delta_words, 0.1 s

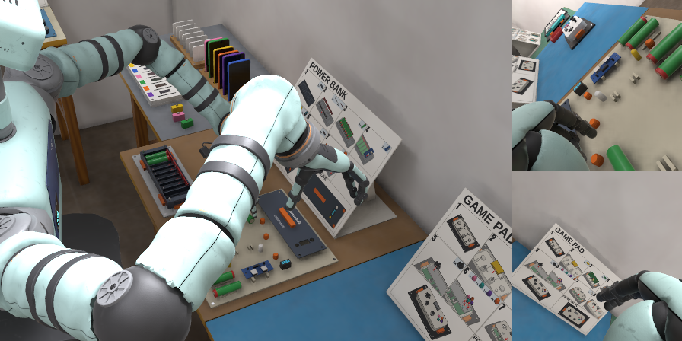R 110 575 641, 0 100 0, 97 0 24, 81, tips 13 -10 103, 18 89 104, 3 89 105. L -2 1019 1113, 0 100 0, -52 0 86, 52, tips 13 5 105, 13 -83 105, 5 -37 62. Base. Camera 1064, 1 63 77, 100 -2 0

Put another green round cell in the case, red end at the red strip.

R right 0 L down 9 away 1 tipaway 0 close 1t500500500i500500500m500500499 B500500500
